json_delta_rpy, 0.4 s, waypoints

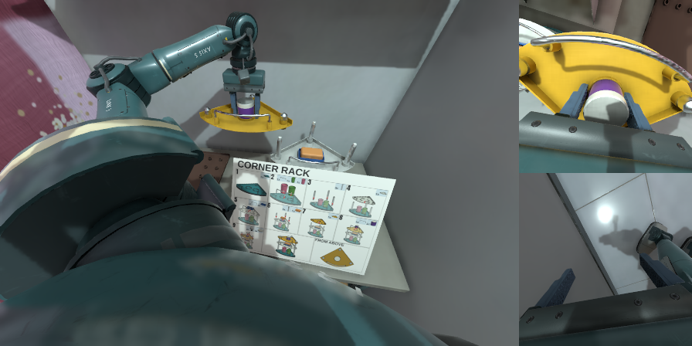R 32 -377 443, 1 -3 -100, -53 85 -3, 110. L 374 504 1119, 0 0 -100, -68 74 0, 58. Base. Head 52 46. Camera 79 63 1389, 43 55 -72, 78 -62 0

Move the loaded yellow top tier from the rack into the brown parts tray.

{"right": {"position": {"x": 0.0, "y": 0.0, "z": -0.1}}, "left": {"position": {"x": -113.3, "y": 116.5, "z": -18.6}, "rotation": {"roll": 0.1, "pitch": 0.1, "yaw": 0.1}, "grip": 0.44}, "base": {"forward": 0.1, "left": 0.0, "turn_left": 0.0}}
